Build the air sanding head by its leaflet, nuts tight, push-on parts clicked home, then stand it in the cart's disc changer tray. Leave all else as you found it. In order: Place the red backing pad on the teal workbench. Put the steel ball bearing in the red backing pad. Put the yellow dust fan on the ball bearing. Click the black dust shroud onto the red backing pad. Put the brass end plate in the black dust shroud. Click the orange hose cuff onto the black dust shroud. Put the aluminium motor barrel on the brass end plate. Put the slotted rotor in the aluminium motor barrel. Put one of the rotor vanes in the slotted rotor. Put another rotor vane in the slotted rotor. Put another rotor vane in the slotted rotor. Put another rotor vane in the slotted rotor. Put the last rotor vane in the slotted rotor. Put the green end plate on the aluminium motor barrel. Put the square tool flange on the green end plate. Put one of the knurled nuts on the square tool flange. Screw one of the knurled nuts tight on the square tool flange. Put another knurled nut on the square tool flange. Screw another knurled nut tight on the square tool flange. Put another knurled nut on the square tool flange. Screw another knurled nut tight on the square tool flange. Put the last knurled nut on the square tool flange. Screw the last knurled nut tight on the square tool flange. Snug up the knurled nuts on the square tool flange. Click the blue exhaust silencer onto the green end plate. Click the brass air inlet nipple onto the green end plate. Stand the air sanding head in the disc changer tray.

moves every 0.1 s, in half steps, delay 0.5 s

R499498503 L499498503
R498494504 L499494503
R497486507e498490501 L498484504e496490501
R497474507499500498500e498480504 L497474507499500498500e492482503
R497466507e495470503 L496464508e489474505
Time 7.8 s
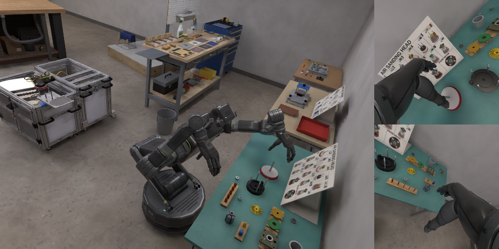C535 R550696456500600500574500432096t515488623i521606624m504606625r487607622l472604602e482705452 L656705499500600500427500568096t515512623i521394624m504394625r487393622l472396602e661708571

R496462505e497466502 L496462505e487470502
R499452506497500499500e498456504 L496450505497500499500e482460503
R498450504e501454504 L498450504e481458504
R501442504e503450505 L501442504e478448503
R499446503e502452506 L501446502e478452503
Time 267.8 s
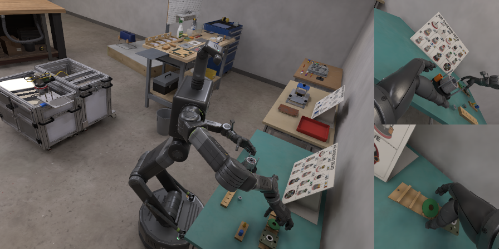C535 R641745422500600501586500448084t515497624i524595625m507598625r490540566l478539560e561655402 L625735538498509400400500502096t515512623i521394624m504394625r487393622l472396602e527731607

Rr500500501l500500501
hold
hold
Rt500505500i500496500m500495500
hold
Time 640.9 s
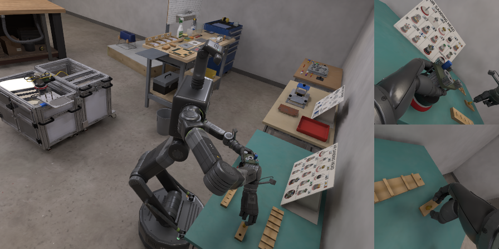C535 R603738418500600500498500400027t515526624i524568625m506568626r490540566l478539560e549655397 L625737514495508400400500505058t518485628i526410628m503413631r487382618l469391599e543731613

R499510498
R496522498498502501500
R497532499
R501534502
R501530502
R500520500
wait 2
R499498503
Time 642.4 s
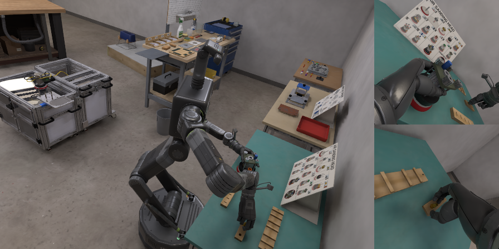C535 R602747417500600500497500400027t515526624i524568625m506568626r490540566l478539560e553659399 L625737514495508400400500505058t518485628i526410628m503413631r487382618l469391599e543731613

Rt500504500i500496500m500495500
Rt500504500i500496500
Ri500496500
Rt501507498i500497499m500496498r500500499l501500499
Rt500501500i500498500m500499499l501500500
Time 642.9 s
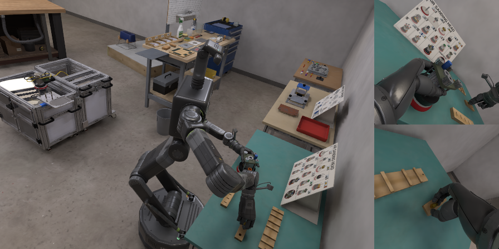C535 R602747417500600500497500400014t515532624i524563625m506560625r490540566l478539560e553659399 L625737514495508400400500505058t518485628i526410628m503413631r487382618l469391599e543731613

Rt501505498i499497499m500496498
Rt501511496i499495498m500494497r500500497l501500498
Rt501515495i499493498m500492497
Rt501514496r500500497l501501497
Rt501514495r500500497l501501498
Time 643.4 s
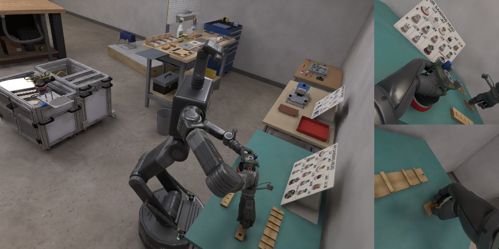C535 R602747417500600500497500400007t515537624i524558625m506557626r490540566l478539559e552659399 L625737514495508400400500505058t518485628i526410628m503413631r487382618l469391599e543731613

Rt501513496r500500497l501501498
Rt501510497i498494498m499494497r500500497l501501498
R501498502t501507498i499496499m499495498l500501498
R502486506t501506499m499496498r499501497l500501498
R503474515500506500500t501505499i499497499r499501499
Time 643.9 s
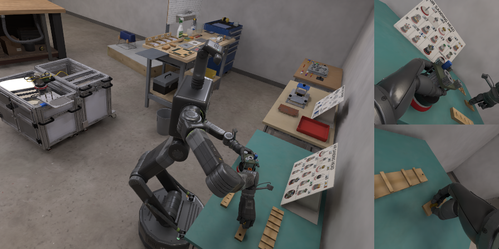C535 R602747417499600500497500400005t515538624i524558626m507557626r491540563l478540557e552659399 L625737514495508400400500505058t518485628i526410628m503413631r487382618l469391599e543731613

R509466545500520500500t500504499r499502500l501500500
R515464577500536500500t500503499m501497499r500501501l502499501
R520460606500550500500t500502499r500501502l502499502e593500550
R519454618500556500500i499497499m500498499r500500503e607478567
R521450624500558500500l501499502e606456580
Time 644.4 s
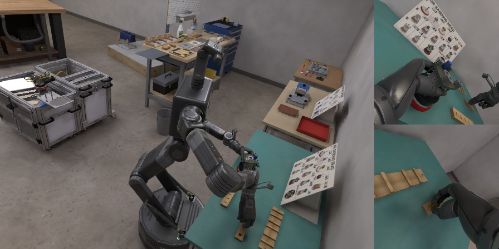C535 R602746418499600500497500400006t515538625i524559626m506558626r490540559l477541553e552659399 L625737514495508400400500505058t518485628i526410628m503413631r487382618l469391599e543731613

R522450626500560500500t500502500i500498500r499500502l501499502e603446592
R524452627501562502500t500504499i500497499e588448595
R525454624501560502500m500498499l501500500e569472586
R523446625501562502500e555476583
R519448623501562502500t501503499i499498499m500499499e545472579
